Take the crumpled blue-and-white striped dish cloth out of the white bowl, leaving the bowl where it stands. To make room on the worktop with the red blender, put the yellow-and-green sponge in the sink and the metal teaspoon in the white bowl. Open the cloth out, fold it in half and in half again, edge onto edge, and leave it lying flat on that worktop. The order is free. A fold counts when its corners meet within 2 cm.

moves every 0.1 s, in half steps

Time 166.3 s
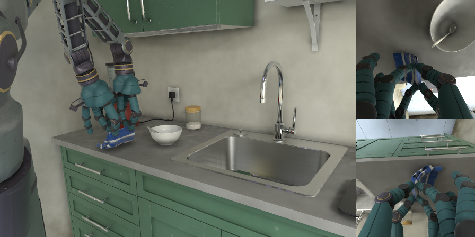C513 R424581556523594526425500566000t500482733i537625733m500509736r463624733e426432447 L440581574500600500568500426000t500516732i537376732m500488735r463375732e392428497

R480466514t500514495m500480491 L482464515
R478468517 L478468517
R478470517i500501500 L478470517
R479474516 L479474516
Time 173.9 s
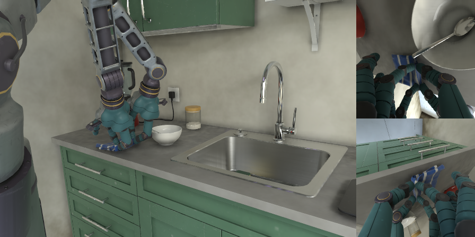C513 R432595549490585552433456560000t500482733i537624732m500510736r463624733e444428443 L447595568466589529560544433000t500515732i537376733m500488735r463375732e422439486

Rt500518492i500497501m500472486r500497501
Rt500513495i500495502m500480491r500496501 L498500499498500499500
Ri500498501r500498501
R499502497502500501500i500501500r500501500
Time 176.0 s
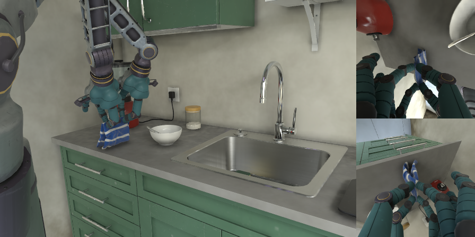C513 R418571560485581557436448557000t500482733i537623733m500510736r463623733e448420436 L434571579459585533556552436000t500515732i537376733m500487735r463375732e408428487

R453456540519500523500t500514494m500478489 L452456539517498522500
R452464539521498524500t500516493m500475488 L453462537520500526500e530512488
R454472535521498524500t500518492m500471485 L455472536520500526500
R457482533521500524500t500521491m500468483e515526518 L457484533521500524500
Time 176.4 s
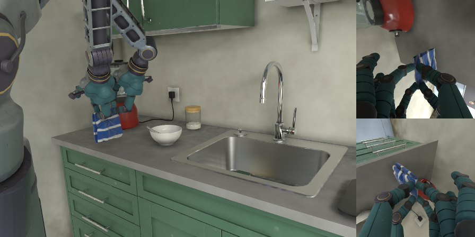C513 R407562569472569567446431549000t500483733i537623733m500510736r463623733e453422437 L423562588447573543547568443000t500515732i537376733m500487735r463375732e413428485

R458494531521500524500t500523490m500464481e512536523 L460494532522500525500
R460506528521498524500t500525488m500461478e515546530 L462504529521500527500
R466512526521498524500e517554533 L466510526520500526500
R466512526521498524500e521560536 L468510527521502524500
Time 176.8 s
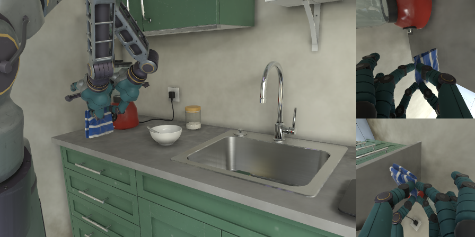C513 R398561577462554575459417538000t500483732i537623733m500510736r463623733e454431442 L414562595435556551534582454000t500515732i537376733m500487735r463375732e422437484

R464514525521500524500e520566537 L464512525521502524500e539562509
R464514525522500522500 L464512525521500524500e525566521
R468514523518500520500 L467514525519500523500e515564525
R475512515514500515500 L474510520515502518500e510552522
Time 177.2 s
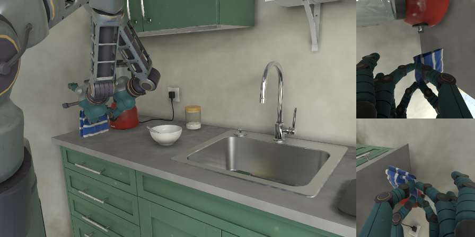C513 R390563583455536581474407527000t500483732i537623733m500510736r463623733e457444450 L406563601427537558520592466000t500515731i537376733m500487735r463375732e428450487

R483504509512500512500 L482506510510502511500e505532515
Le503516506
R499502497t500521491i500499500m500466482r500499500
Rt500516493i500496501m500474487r500496501
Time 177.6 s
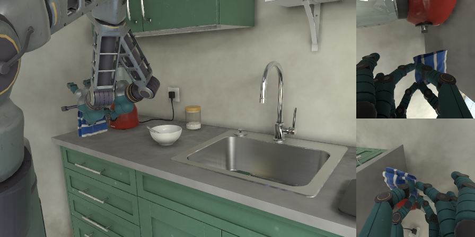C513 R388564585453530583478405522000t500483732i537623733m500510736r463623733e458449452 L404564603426531560515594470000t500515731i537376733m500487735r463375732e428453489

Rt500512495i500497501m500479490r500497501
Ri500500501r500500501 L501500498502500501500
Ri500502499r500502499
Ri500502499r500502499
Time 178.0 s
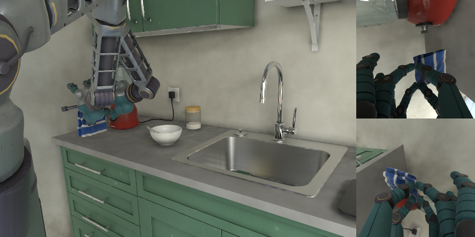C513 R388564585453530583478405522000t500483732i537622734m500510737r463622733e458449452 L404564603426530560515594470000t500515731i537376733m500487735r463375732e429454489

Ri500502499r500502499 L499500497
hold
R499500497
hold
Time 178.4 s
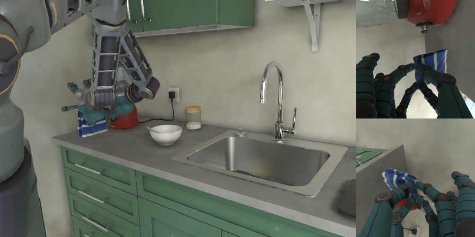C513 R388564585453530583478405522000t500483732i537624732m500510737r463624732e458449452 L404564603426530560515594470000t500515731i537376733m500487735r463375732e429454489

hold
hold
hold
hold
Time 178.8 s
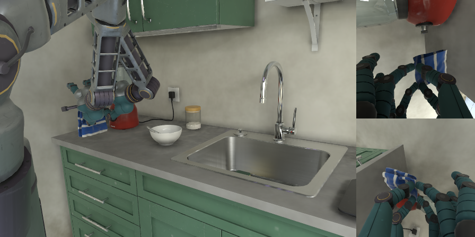C513 R388564585453530583478405522000t500483732i537624732m500510737r463624732e458449452 L404564603426530560515594470000t500515731i537376733m500487735r463375732e429454489

hold
hold
hold
hold
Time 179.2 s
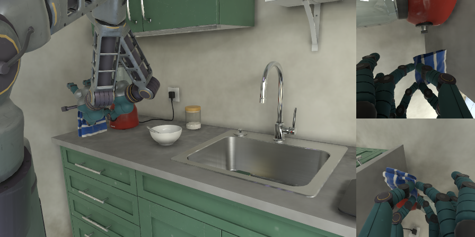C513 R388564585453530583478405522000t500483732i537624732m500510737r463624732e458449452 L404564603426530560515594470000t500515731i537376733m500487735r463375732e429454489

hold
hold
hold
hold
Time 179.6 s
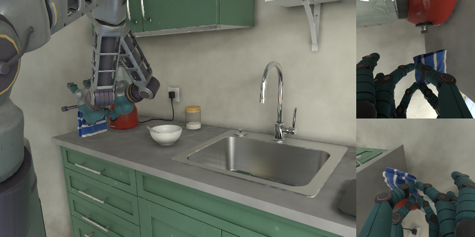C513 R388564585453530583478405522000t500483732i537624732m500510737r463624732e458449452 L404564603426530560515594470000t500515731i537376733m500487735r463375732e429454489

hold
hold
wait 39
R508498491496500495500 L505496491496500495500
R514494485490500489500 L514494485490500489500
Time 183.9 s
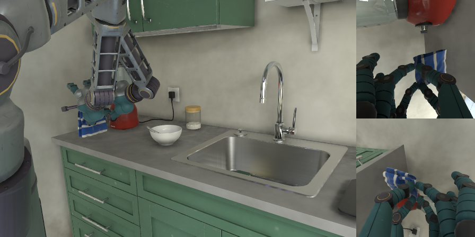C513 R388564585453532583477406523000t500483732i537624732m500510737r463624732e458448451 L404564603426532560516594469000t500515731i537376733m500487735r463375732e428452489

R520488477487502483500t500513494m500477489 L522488478485500482500
R527488474484502476500t500516493m500474487 L527488474481500477500
R530488473480502474500t500518492m500471485 L529488475479500476500
R530490473479504473500t500520491m500467483 L530488473479498476500
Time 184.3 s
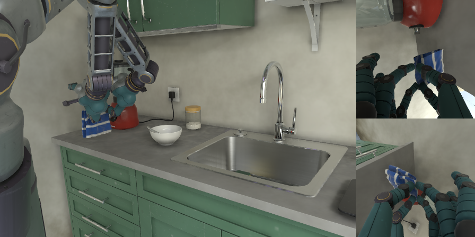C513 R394562580460547579463413534000t500483732i537624732m500510736r463624732e453435445 L410562598433550555529586458000t500515731i537376733m500487735r463375732e420440488

R530490473479504473500t500522490m500464481 L531488474480498474500
R528488472480502474500t500525489m500461479 L530488473479500473500
R530488473480502474500 L530490473479500473500
R530490473479504473500 L529490475479500473500
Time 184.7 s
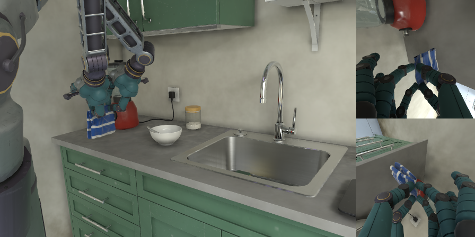C513 R401561574472565571448427545000t500483732i537624732m500510736r463624732e446423439 L418561592444569546544572446000t500515732i537376733m500487735r463375732e408429489

R529492475479504473500 L528492477479498476500
R524492475480502474500 L525492478479498476500
R525498478480502474500 L525496478480500474500
R524500479482502475500 L522498478480500474500
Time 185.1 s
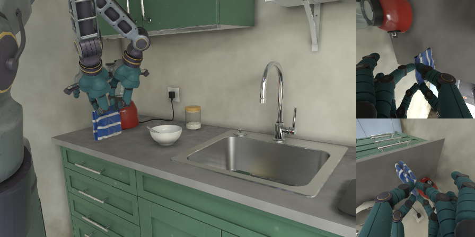C513 R408560569486578560437446556000t500483733i537624732m500510736r463624732e438417435 L424560588457584535555554437000t500515732i537376733m500487735r463375732e397424491

R521500480481502477500 L521500480479500476500
R521500480481502477500 L521500480479500476500e445498526
R523502481482502475500 L521502480479498476500e445502526
R518502481482500475500 L518502481481498477500
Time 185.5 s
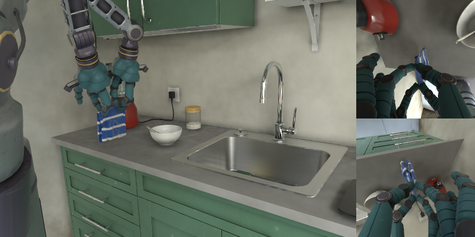C513 R414560564501587549430466562000t500483733i537624732m500510736r463624732e432417435 L430560583473594522563535430000t500515732i537376733m500487735r463375732e386422495

R518504481481500477500 L518502481481500477500
R521504480481502477500 L521502480480500474500
R521504480483502478500 L520504482480500474500
R519502483484500476500t500525488 L517504482481500477500
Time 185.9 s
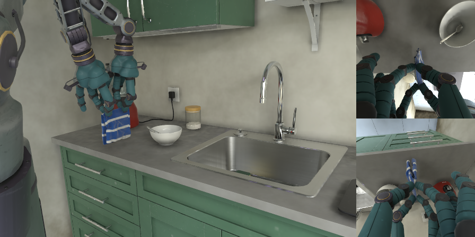C513 R419561560516592536426487566000t500482733i537624732m500509736r463624732e426419437 L435560579489599509567514427000t500515732i537376733m500487735r463375732e376423499

R515504486486500480500 L515504483485500482500
R512504488489502487500 L512502488489498487500
Rt500523489m500465481
R500500496499500497500t500518492i500497501m500472486r500497501 L503500495498500496500
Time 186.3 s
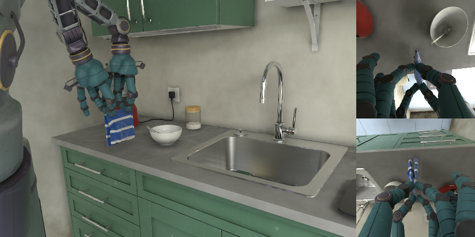C513 R422561558525592529425500566000t500482733i537624732m500509736r463624732e421422440 L438561577499600501568501427000t500515732i537376733m500488735r463375732e372424501

Rt500513495i500496502m500480491r500496502
Ri500498501r500498501
Ri500501500r500501500 L499502497
Ri500502499r500502499
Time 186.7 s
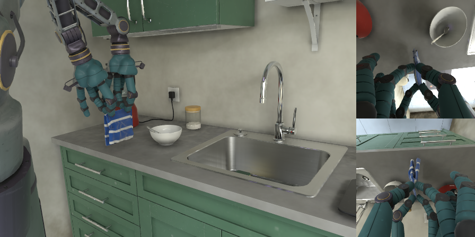C513 R421561558526592529425500566000t500482733i537621734m500509736r463621734e420422440 L438561577500600500568500426000t500515732i537376733m500488735r463375732e371424502

Ri500502499r500502499
hold
Ri500501499r500501499
hold
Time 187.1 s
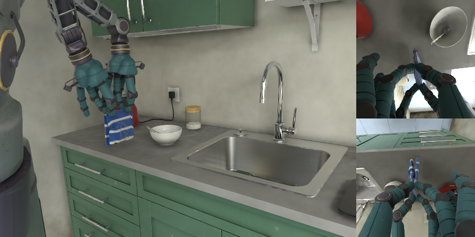C513 R422561558526592529425500566000t500482733i537623733m500509736r463623733e420422440 L438561577500600500568500426000t500515732i537376733m500488735r463375732e371424502

hold
Ri500501500r500501500
hold
hold
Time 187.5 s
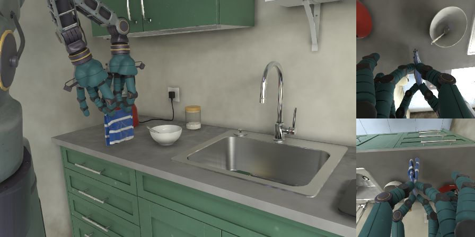C513 R422561558526592529425500566000t500482733i537624732m500509736r463624732e420422440 L438561577500600500568500426000t500515732i537376733m500488735r463375732e371424502

hold
R498516496 L496514495
R493532496 L491530495
R485542503t500514494m500478490 L485540503
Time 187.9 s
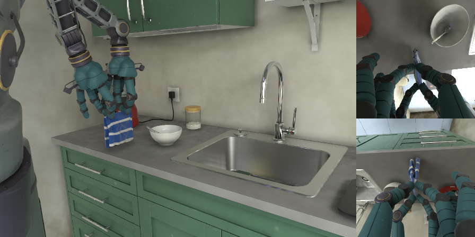C513 R421564558525592529425500566000t500482733i537624732m500509736r463624732e420424441 L437564576500600500568501426000t500515732i537376733m500488735r463375732e371425502

R478538510503498499500t500513495m500480491 L479538511
R474536517t500516494m500476489 L474534517
R472534520t500518492m500473486 L470534519
R470538524t500513495i500499500m500480491r500499500 L467538525
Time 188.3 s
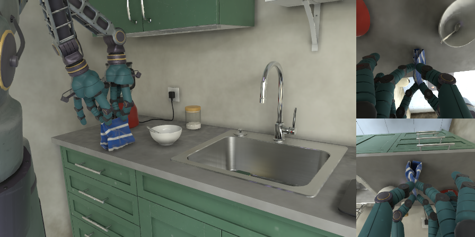C513 R415573562526592529425500566000t500482733i537624732m500509736r463624732e415431446 L431572580500600500568500426000t500515732i537376733m500488735r463375732e370429506

R467542525t500515494m500476489 L469542526
R464544525t500514494m500478490 L466542526e485534526
R463542527t500517493i500501500m500475488r500501500 L465544524
R464542525t500519492m500471486 L464542525
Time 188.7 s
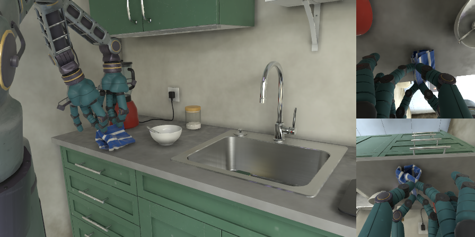C513 R408582568526592529425500566000t500482733i537623732m500509736r463623732e410442451 L424582586500600500568500426000t500515732i537376733m500488735r463375732e367436510

R467542525t500517493i500499500m500475488r500500501 L466542526
R469540526t500519492i500499500m500471486r500499500 L467540525
R469536526t500521490m500468483 L467536525
R472528520t500523489i500501500m500465481r500500499 L469530521
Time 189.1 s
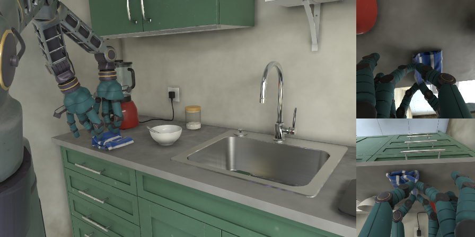C513 R401591574526592529425501566000t500482733i537623733m500509736r463623733e405454456 L416591592500600500568500426000t500515732i537376733m500488735r463375732e365443514

R474522517t500525488m500462479 L475522518
R476516516t500523489m500465481 L479514516
R480514514t500521491i500499500m500468484r500500501 L481514512
Rt500516493i500496502m500476488r500496502 L490508506
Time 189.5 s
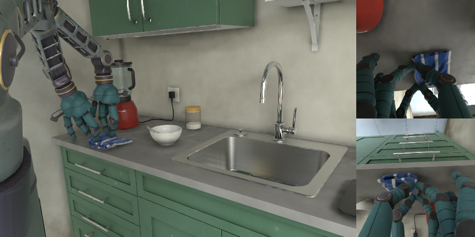C513 R395595578526592529425500566000t500482733i537623733m500509736r463624732e402462458 L411595596500600500568500426000t500515732i537376733m500488735r463375732e363446516

R497502501t500513495i500498501m500480491r500497501 L497502501
R500500496502500501500r500499500
R500500496i500502499r500502499
hold
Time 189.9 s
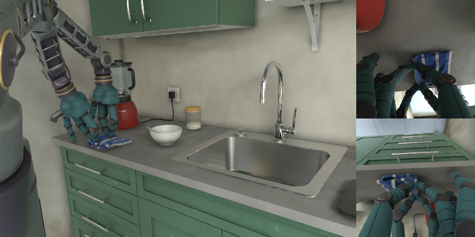C513 R395595578526592530425500566000t500482733i537622733m500509736r463622733e402462458 L411595597500600500568500426000t500515732i537376733m500488735r463375732e363447517

R501500498i500503499r500503499 Li500500499m500534482
R498500499t500508496i500512494m500488493r500512495 L498500499t500486493i500490495m500524488r500490495
R496500500t500498498i500522488m500504497r500527485 L497500501t500501498i500475486m500504496r500475486
R495500501t500491499i500529483m500514498r500530482 L495500501t500511500i500471482m500489499r500471482
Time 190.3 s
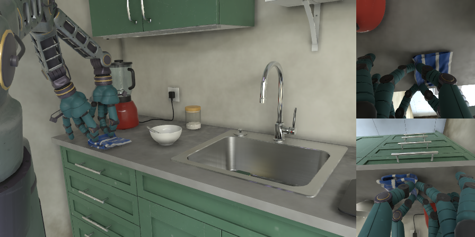C513 R394595579526592530425500566001t500482731i537639725m500511734r463641724e402463459 L410595597500600500568500426001t500517731i537359724m500487734r463359724e363447517

R495500501t500489500i500527482m500515500r500526483 L495498501t500512500i500479486m500487500r500475483
R496498502i500520485r500517487 L496498500t500512501i500483487m500486501r500482486
R497498501t500496500r500510492 L497500501t500505501i500489492m500494501
R498500499t500499500m500501500 L498500499i500492494m500499500
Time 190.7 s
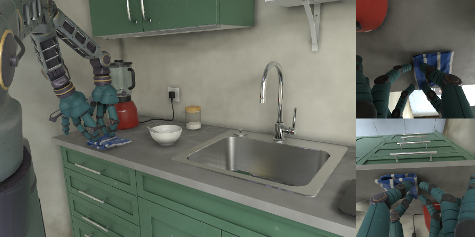C513 R393595579526592530425500566024t500472732i537663707m500525735r463663707e401464459 L410595598500600500568500426026t500528732i537337708m500474734r463337707e362447517

hold
Lm500501500
hold
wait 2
R498484496 L498486499
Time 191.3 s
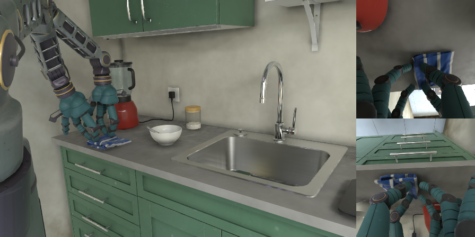C513 R393595579526592530425500566024t500472732i537664707m500525735r463664707e401464459 L409595598500600500568500426025t500528732i537336707m500475734r463336707e362447517

R495468497 L497470501
R494456494 L497458498
R495456488 L499458495
R500454481 L503454490
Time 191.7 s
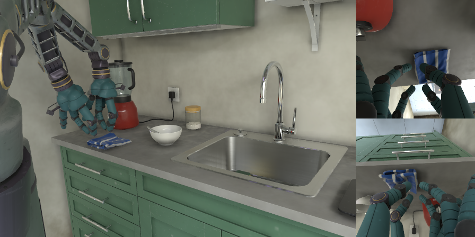C513 R392586578525592530425499566024t500472732i537664707m500525735r463664707e401458457 L409586598500600501568500427025t500528732i537336707m500475734r463336707e361443515

R502452473 L507452488
R503458472 L508456486
R502466478 L505466487
R503482488 L502484492
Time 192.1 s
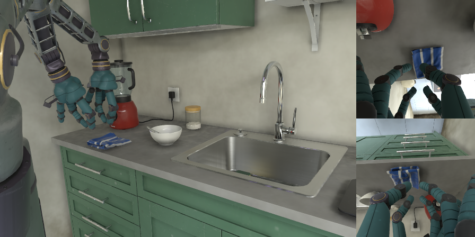C513 R393578574525592531425499566024t500472732i537664707m500525735r463664707e402448453 L410578596500600501568501426025t500528732i537336707m500475734r463336707e361436511

Le494508506
hold
hold
hold
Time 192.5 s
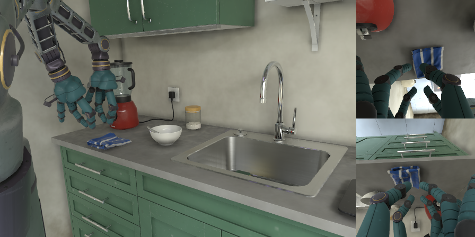C513 R393578574526592530425500566024t500472732i537664707m500525735r463664707e403448453 L410578596500600500568500426025t500528732i537336707m500475734r463336707e360437512

hold
L502498497
R500500496 L500498496
L500498496
hold
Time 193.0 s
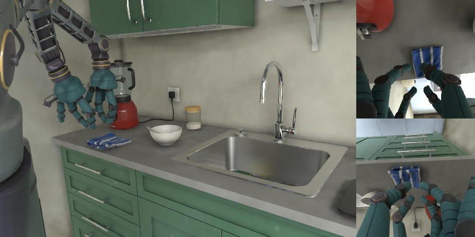C513 R393578573526592530425500566024t500472732i537664707m500525735r463664707e402447453 L410577596500600500568500426025t500528732i537336707m500475734r463336707e360437512

hold
hold
R504500493498494499500t500502499m500497499 L508518495
R509502489496486495500t500506498i500497502m500490497r500497503 L512536495
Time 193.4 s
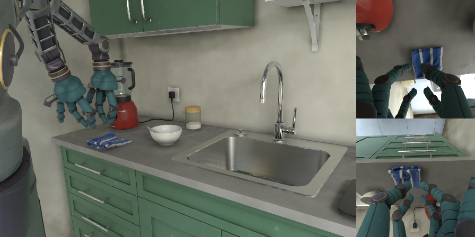C513 R393578573525592530423501563022t500473731i537664707m500523734r463664707e403447453 L411580596500600500568500426025t500528732i537336707m500475734r463336707e360437512

R515502483495478492500t500502499i500500499m500497499r500499500 L515548495
R517502480492472490500t500506498i500497502m500491497r500496503 L514546496500500500500
R516500477491470492500t500499501i500503498m500504502r500503497 L509540496
R517502475491468492500 L504534498
